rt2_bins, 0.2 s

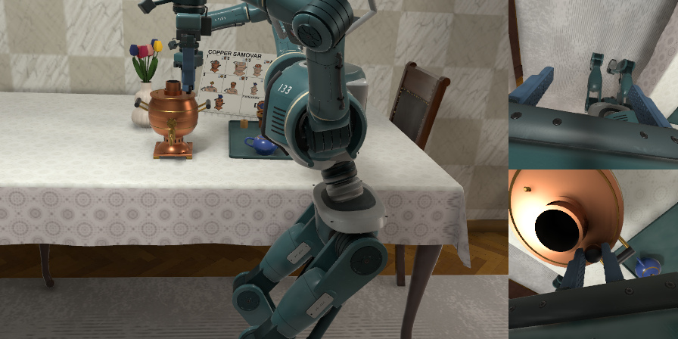R 364 -523 1024, 1 0 -100, -56 -83 0, 25. L 352 224 1230, 0 0 -100, 0 -100 0, 110. Base. Camera 334 1353 1466, -11 -92 -37, -99 9 5

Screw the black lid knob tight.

0 128 128 128 128 128 126 204 128 128 128 128 128 128 0 128 128 128
